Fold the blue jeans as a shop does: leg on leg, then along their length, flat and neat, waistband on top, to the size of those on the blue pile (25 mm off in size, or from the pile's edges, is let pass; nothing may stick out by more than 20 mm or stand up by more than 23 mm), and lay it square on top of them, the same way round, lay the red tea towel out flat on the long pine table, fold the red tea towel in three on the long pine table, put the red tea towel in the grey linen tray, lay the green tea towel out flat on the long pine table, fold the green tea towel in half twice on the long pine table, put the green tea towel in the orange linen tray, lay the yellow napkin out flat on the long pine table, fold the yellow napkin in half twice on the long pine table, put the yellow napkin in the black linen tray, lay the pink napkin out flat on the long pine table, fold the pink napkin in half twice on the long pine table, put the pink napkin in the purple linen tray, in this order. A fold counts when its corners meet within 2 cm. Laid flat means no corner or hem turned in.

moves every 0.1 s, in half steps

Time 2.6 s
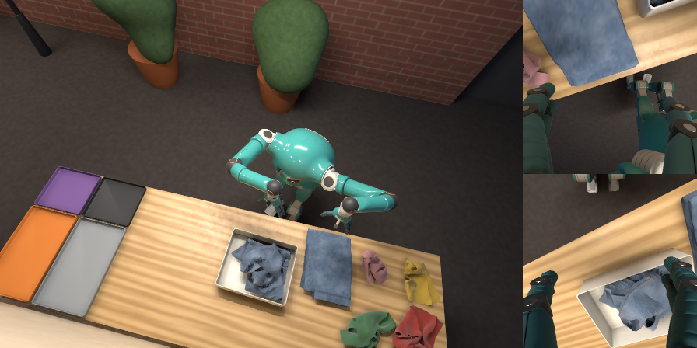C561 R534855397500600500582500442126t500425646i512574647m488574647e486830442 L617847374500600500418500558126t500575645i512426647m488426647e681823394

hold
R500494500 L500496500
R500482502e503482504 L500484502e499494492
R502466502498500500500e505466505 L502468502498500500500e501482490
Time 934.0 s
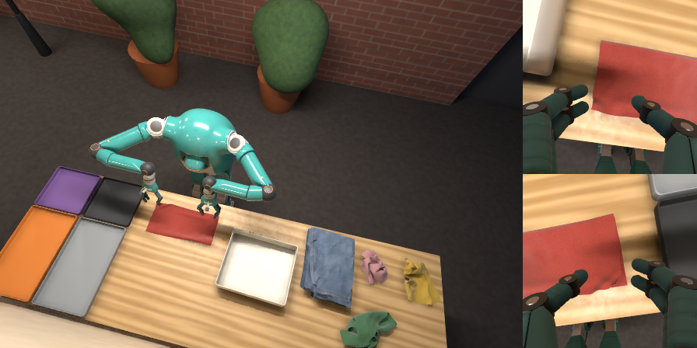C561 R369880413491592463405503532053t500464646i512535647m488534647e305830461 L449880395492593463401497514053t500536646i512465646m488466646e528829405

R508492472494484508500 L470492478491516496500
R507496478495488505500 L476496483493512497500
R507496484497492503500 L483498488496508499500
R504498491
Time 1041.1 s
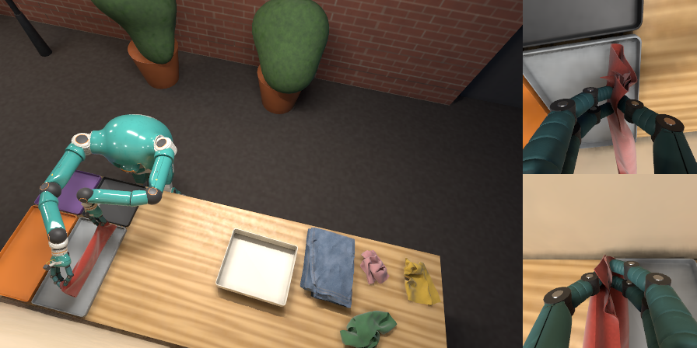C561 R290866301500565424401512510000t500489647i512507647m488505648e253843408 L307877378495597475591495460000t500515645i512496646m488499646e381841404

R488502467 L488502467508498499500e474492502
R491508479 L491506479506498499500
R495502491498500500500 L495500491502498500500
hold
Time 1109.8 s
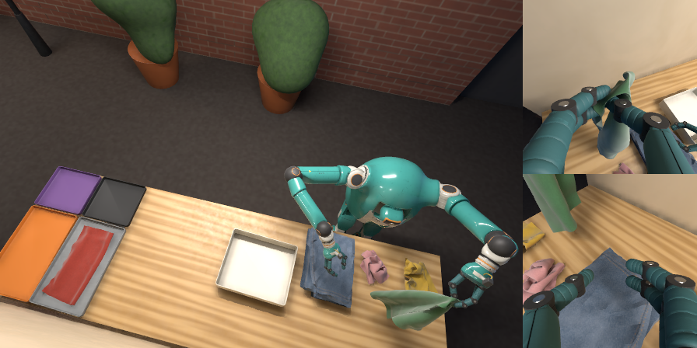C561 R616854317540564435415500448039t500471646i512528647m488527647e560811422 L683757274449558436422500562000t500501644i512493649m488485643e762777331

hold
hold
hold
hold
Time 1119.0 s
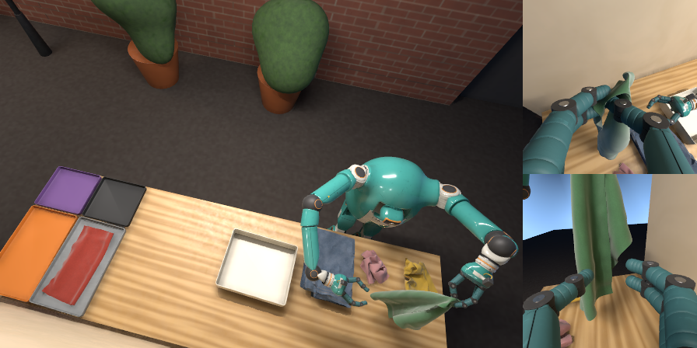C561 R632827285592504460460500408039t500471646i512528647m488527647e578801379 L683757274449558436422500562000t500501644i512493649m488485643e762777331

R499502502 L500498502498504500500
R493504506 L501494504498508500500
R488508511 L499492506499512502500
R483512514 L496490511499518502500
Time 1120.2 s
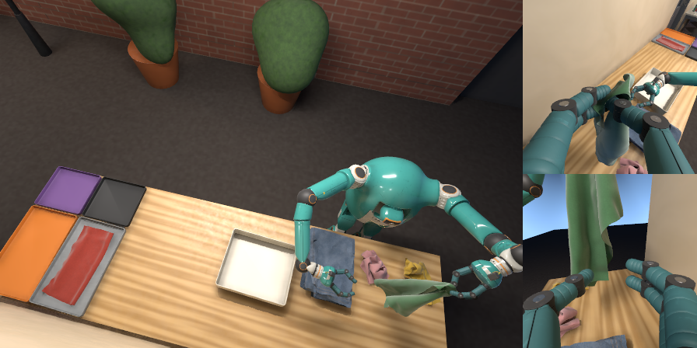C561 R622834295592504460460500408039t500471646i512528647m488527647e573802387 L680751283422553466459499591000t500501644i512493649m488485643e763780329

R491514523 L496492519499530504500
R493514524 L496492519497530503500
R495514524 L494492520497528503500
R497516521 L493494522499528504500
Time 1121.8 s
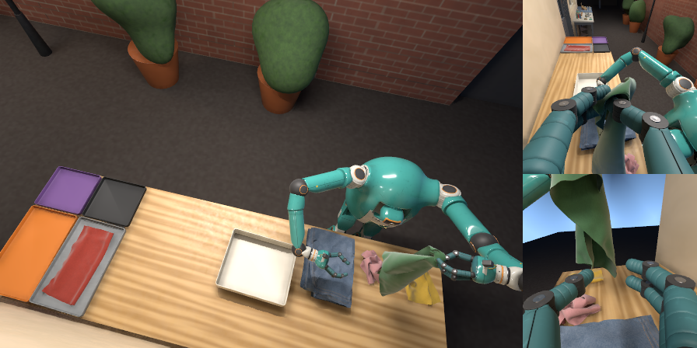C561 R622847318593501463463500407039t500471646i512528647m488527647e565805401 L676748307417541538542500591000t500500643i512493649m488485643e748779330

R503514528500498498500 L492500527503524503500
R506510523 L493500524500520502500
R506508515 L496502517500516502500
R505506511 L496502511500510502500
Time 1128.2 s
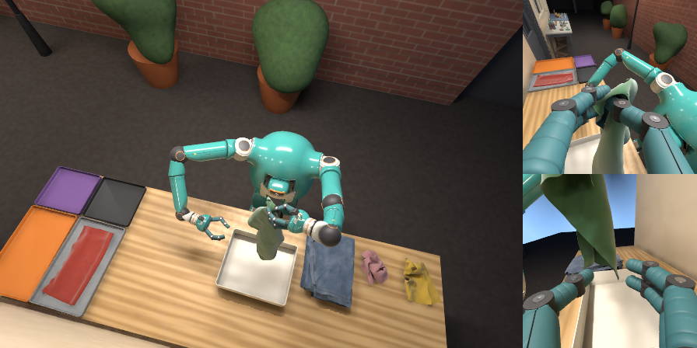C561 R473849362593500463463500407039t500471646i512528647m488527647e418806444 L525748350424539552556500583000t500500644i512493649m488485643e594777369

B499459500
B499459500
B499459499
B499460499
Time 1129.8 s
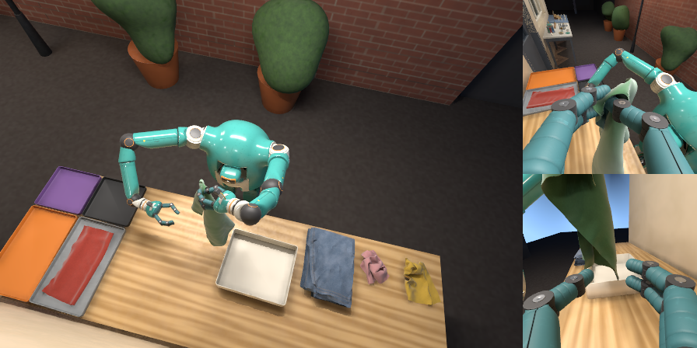C561 R409849379593500462462500407039t500471646i512528647m488527647e353806461 L460748368424539552556500583000t500500644i512493649m488485643e530777386

B500468499
B500469499
B500469500
B499470500
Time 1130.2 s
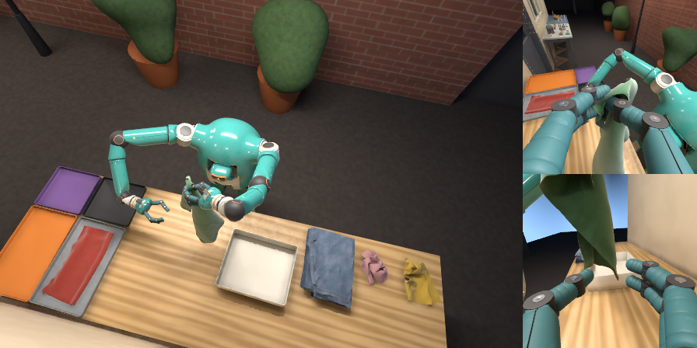C561 R396850382593500462462500407039t500471646i512528647m488527647e340806465 L447748371424539552556500583000t500500644i512493649m488485643e516777389

B499471500
B499472500
B500473500
B500475499
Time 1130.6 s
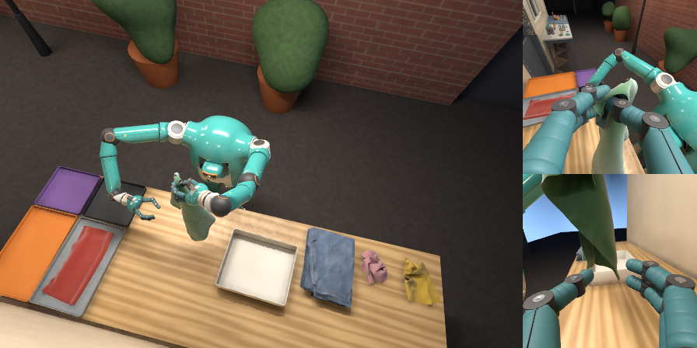C561 R384849386593500462462500407039t500471646i512528647m488527647e328806468 L435748374424539552556500583000t500500644i512493649m488485643e504777393

B500476499
B499477500
B499478500
B500479500
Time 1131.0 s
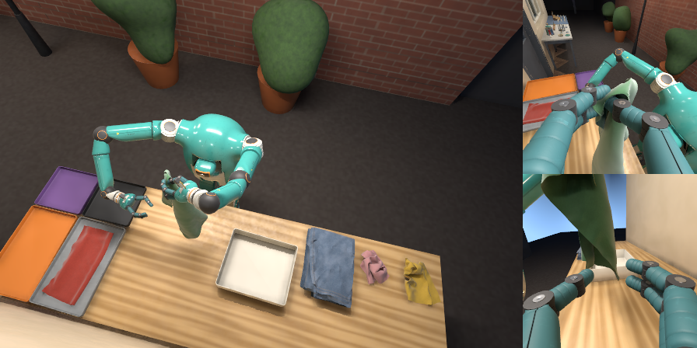C561 R374849389592500462462500408039t500471646i512528647m488527647e318806471 L426748377424539552557500582000t500500644i512493649m488485643e494777395

B500480500
B500481500
B500482500
B499484500
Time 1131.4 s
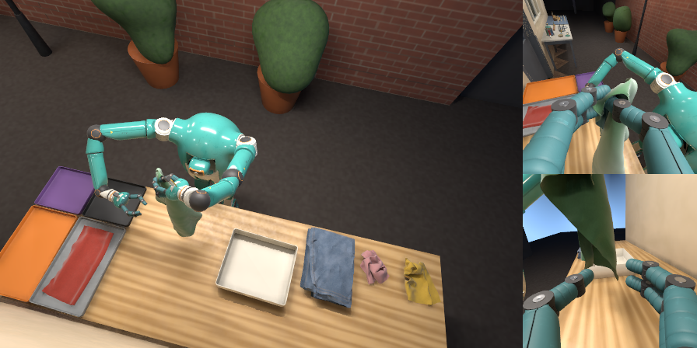C561 R366850391592500462462500408039t500471646i512528647m488527647e310806473 L418748379424539552557500582000t500500644i512493649m488485643e486777397

B499485500
B500486500
B500488500
B500489499
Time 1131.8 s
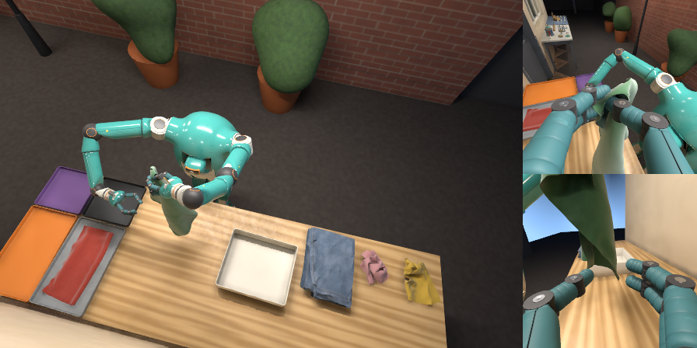C561 R361850392592500462462500408039t500471646i512528647m488527647e304806475 L412748380424539552557500582000t500500644i512493649m488485643e480777399

B500490499
B500492500
B500493500
B500494500
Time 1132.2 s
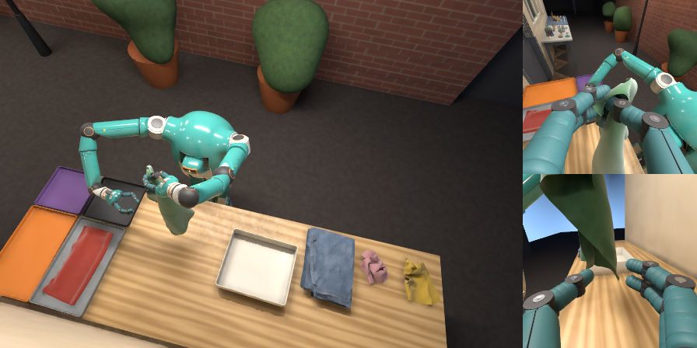C561 R357849393592500462462500408039t500471646i512528647m488527647e300806476 L409748381424539552557500582000t500500644i512493649m488485643e477777400

B500496500
B500497500
hold
hold
hold
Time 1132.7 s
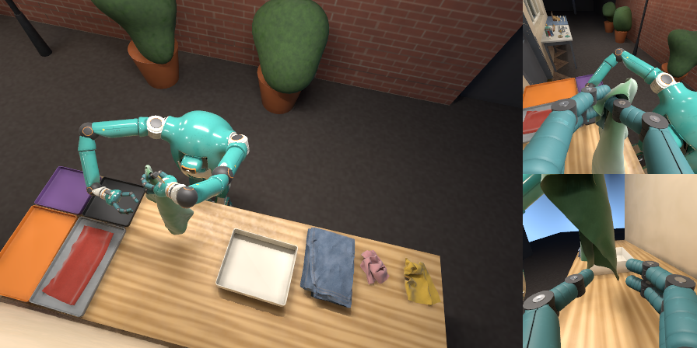C561 R356849393592500462462500408039t500471646i512528647m488527647e299806476 L408748382424539552557500582000t500500644i512493649m488485643e475777400

hold
hold
hold
hold
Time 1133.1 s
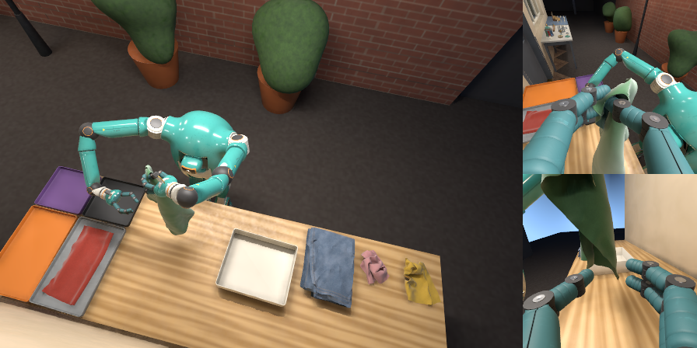C561 R356849393592500462462500408039t500471646i512528647m488527647e299806476 L408748382424539552557500582000t500500644i512493649m488485643e475777400

hold
hold
hold
hold
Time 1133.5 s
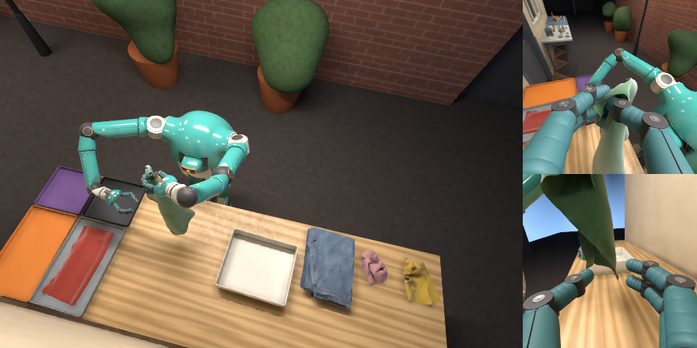C561 R356849393592500462462500408039t500471646i512528647m488527647e299806476 L408748382424539552557500582000t500500644i512493649m488485643e475777400

hold
hold
hold
hold
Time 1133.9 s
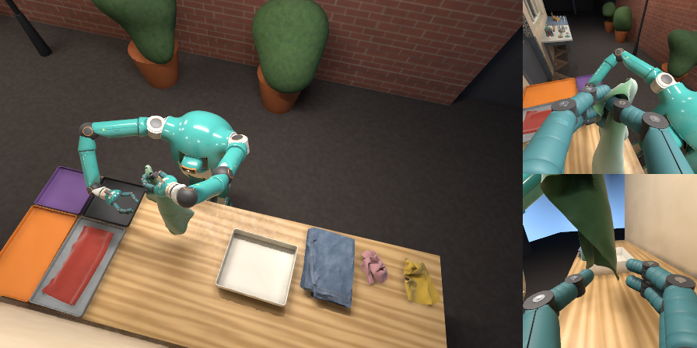C561 R356849393592500462462500408039t500471646i512528647m488527647e299806476 L408748382424539552557500582000t500500644i512493649m488485643e475777400

hold
hold
R511502503
R526506506
R541514508499498498500
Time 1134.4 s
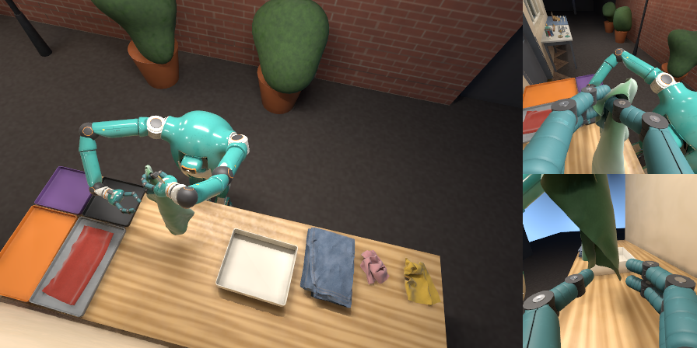C561 R360850394592500462462500408039t500471646i512528647m488527647e299806477 L408748382424539552557500582000t500500644i512493649m488485643e475777400

R552520509498496499500
R557524512498496499500
R557524514
R557524514500498498500
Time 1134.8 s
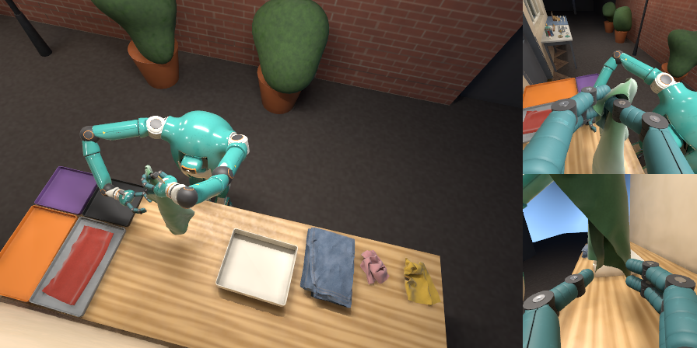C561 R373855397593498464464499407039t500471646i512528647m488527647e299809474 L408748382424539552557500582000t500500644i512493649m488485643e475777400

R556524510499496498500
R556524510499496498500
R554524511
R543520507500498500500
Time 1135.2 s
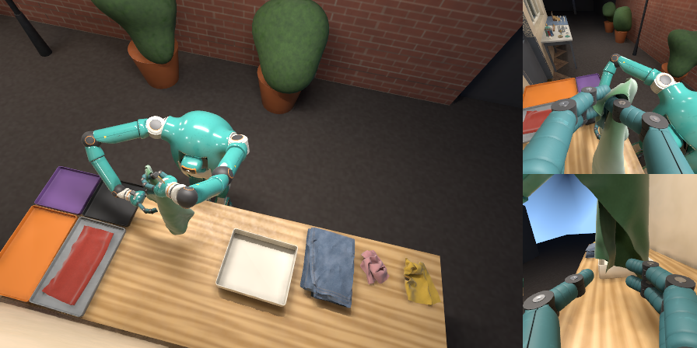C561 R385861399594497466466500406039t500471646i512528647m488527647e300814469 L408748382424539552557500582000t500500644i512493649m488485643e475777400

R530514505500498500500e507508480
R515508502
hold
hold
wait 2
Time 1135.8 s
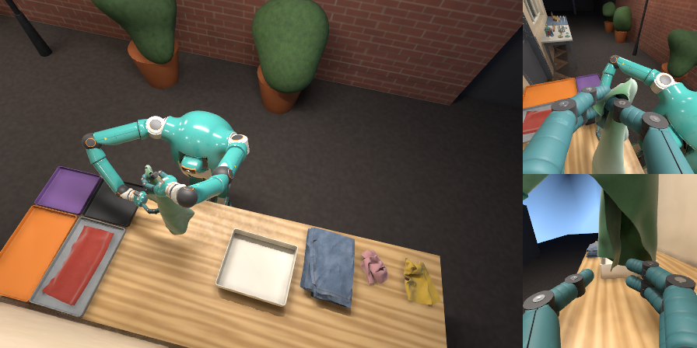C561 R387862400594497467467499406039t500471646i512528647m488527647e301815466 L408748382424539552557500582000t500500644i512493649m488485643e475777400

hold
R500502500
hold
R500500500
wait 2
R505500497
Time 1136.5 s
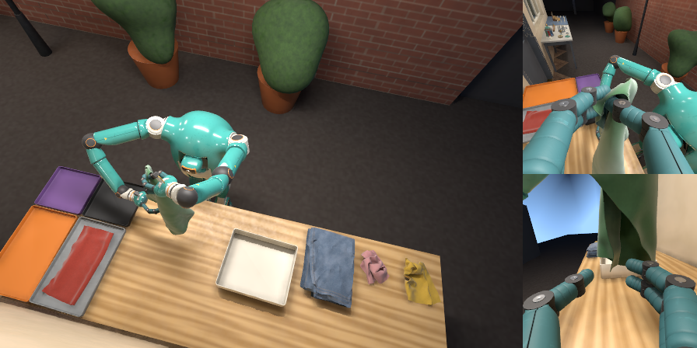C561 R387862400594497467467499406039t500471646i512528647m488527647e301815466 L408748382424539552557500582000t500500644i512493649m488485643e475777400

R513500493
R526500489500502500500
R534500487
R538498486500502500500
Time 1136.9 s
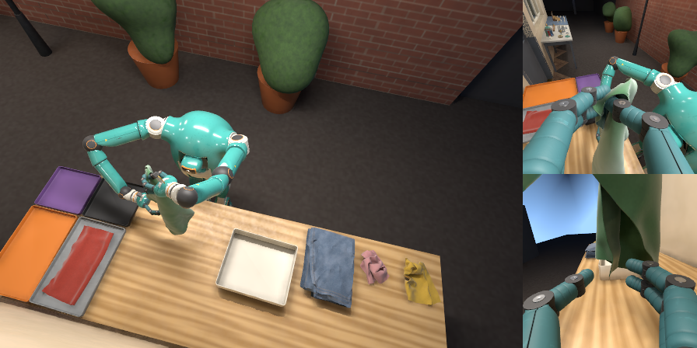C561 R392862398594497466466499406039t500471646i512528647m488527647e302817464 L408748382424539552557500582000t500500644i512493649m488485643e475777400

R540496486500502500500
R539496484500504500500
R537496484
R529498486
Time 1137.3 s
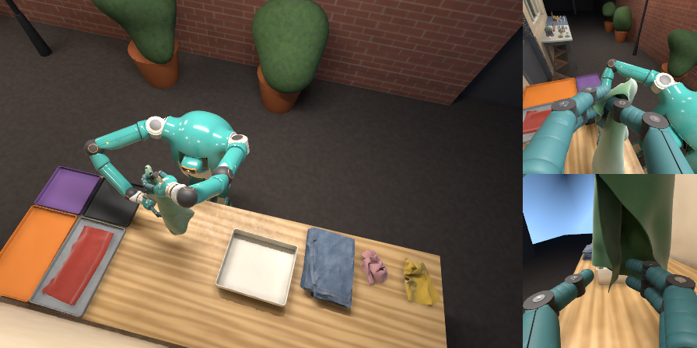C561 R401861394593497465464499407039t500471646i512528647m488527647e304819459 L408748382424539552557500582000t500500644i512493649m488485643e475777400

R520500491500502500500
R509502496
hold
hold
Rt500505500i500495500m500496500
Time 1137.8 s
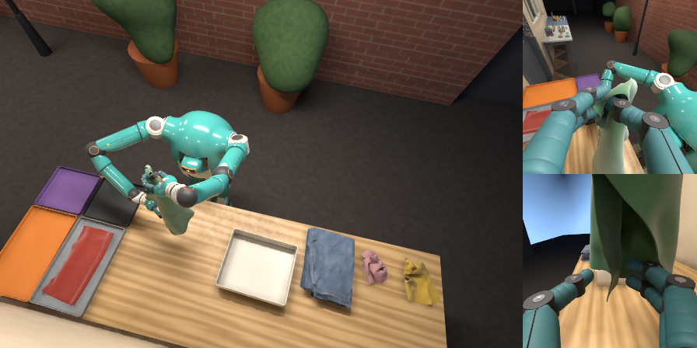C561 R403862393593497464464500407039t500471646i512528647m488527647e305821457 L408748382424539552557500582000t500500644i512493649m488485643e475777400

Ri500494500m500495500
Rt500505500m500495500
Rt500505500i500494500m500495500
Rt500505500i500494500m500495500
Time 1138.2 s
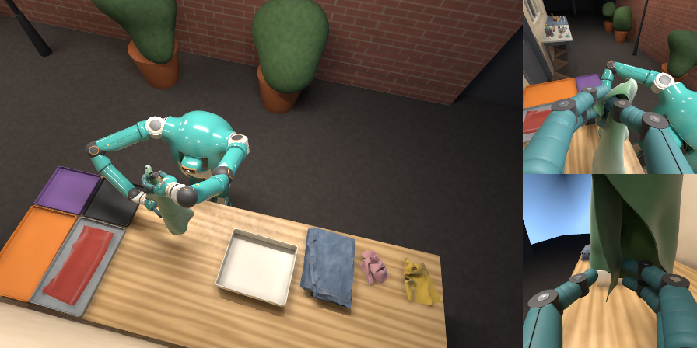C561 R403862393593497464464500407027t500477646i512522647m488522647e305821458 L408748382424539552557500582000t500500644i512493649m488485643e475777400

Rt500505500i500494500m500495500
Rt500505500i500494500m500495500
Rt500505500i500494500m500495500
Rt500505500i500494500m500495500
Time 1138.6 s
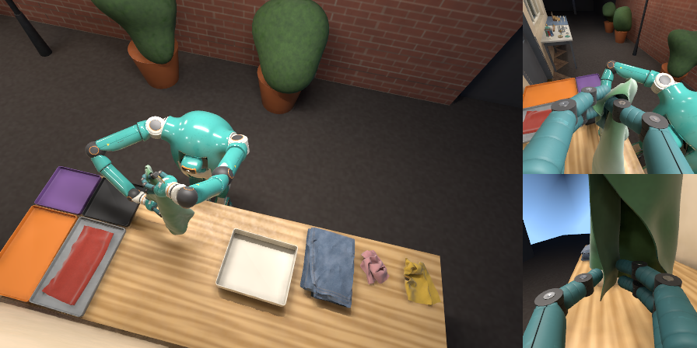C561 R403862393593497464464499407015t500483646i512515647m488516647e305821458 L408748382424539552557500582000t500500644i512493649m488485643e475777400

Rt500505500i500494500m500495500
Rt500505500i500494500m500495500
Rt500505500i500494500m500495500
Rt500505500i500494500m500495500
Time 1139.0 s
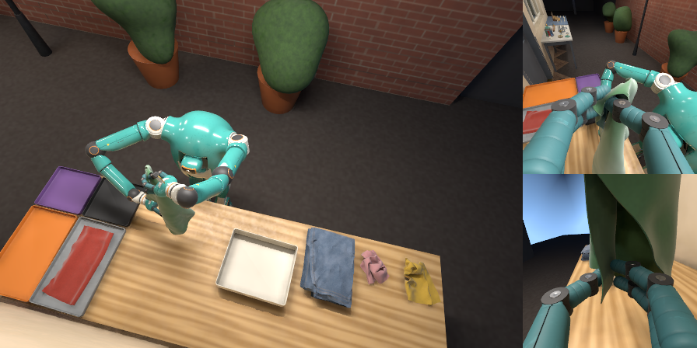C561 R403862393593497464464499407003t500489646i512508647m488511647e305821458 L408748382424539552557500582000t500500644i512493649m488485643e475777400

Rt500505500i500494500m500495500
Rt500505500i500494499m500495500
Rt500506500m500494500
Rt500507499m500494499
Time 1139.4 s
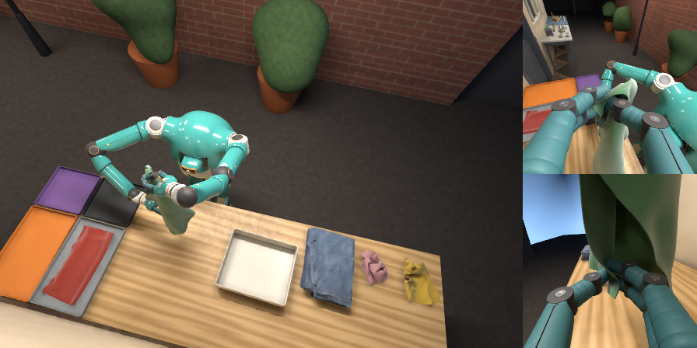C561 R403862393593497464464499407000t500493647i512505648m488507648e305821458 L408748382424539552557500582000t500500644i512493649m488485643e475777400

Rt500504499m500497499
Rt500514493i500487495m500489495
Rt500523487i500480490m500482491
Rt500529481i500475486m500477487
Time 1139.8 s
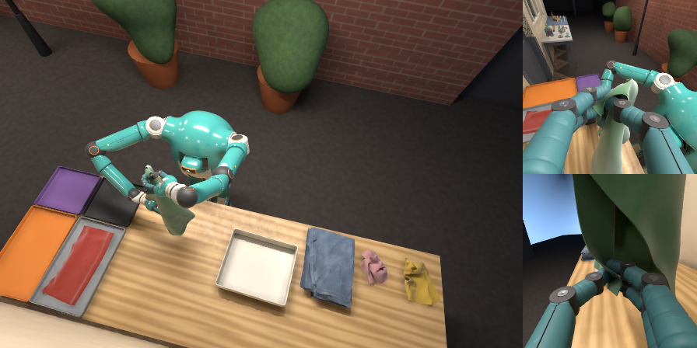C561 R403862393593497464464499407000t500494647i512503648m488505647e305821458 L408748382424539552557500582000t500500644i512493649m488485643e475777400

Rt500528482
hold
Rm500479489
hold
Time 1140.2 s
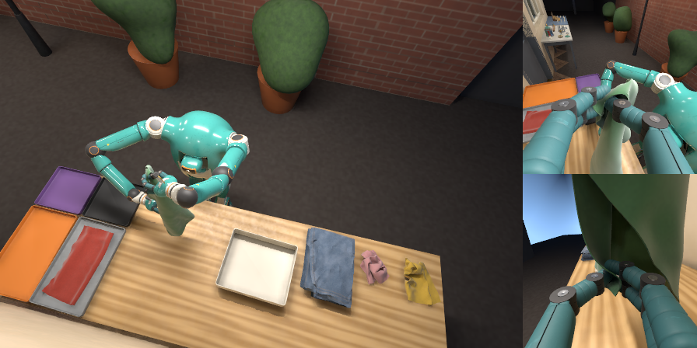C561 R403862393593497464464499407000t500495646i512502647m488504647e305821458 L408748382424539552557500582000t500500644i512493649m488485643e475777400

hold
hold
hold
hold
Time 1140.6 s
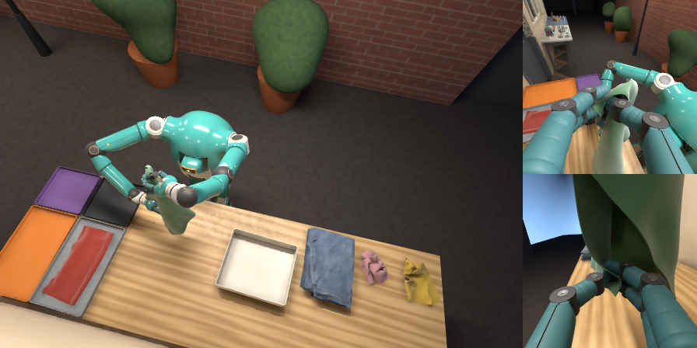C561 R403862393593497464464499407000t500495646i512502647m488504647e305821458 L408748382424539552557500582000t500500644i512493649m488485643e475777400

hold
hold
hold
hold
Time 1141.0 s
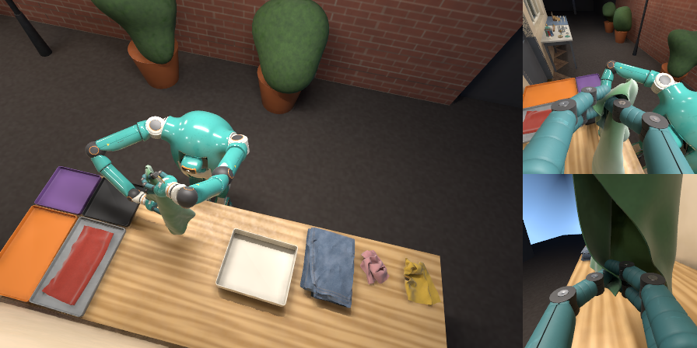C561 R403862393593497464464499407000t500495646i512502647m488504647e305821458 L408748382424539552557500582000t500500644i512493649m488485643e475777400

hold
hold
hold
hold
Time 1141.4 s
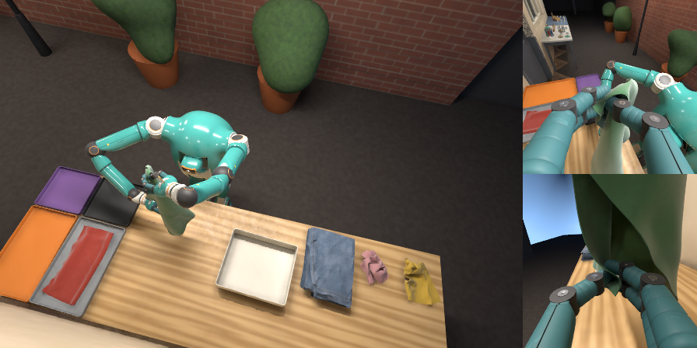C561 R403862393593497464464499407000t500495646i512502647m488504647e305821458 L408748382424539552557500582000t500500644i512493649m488485643e475777400

hold
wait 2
R499498494502502501500 L502498501
R497498486505506505500 L504498501500498500500
R493498479508510508500 L508500498
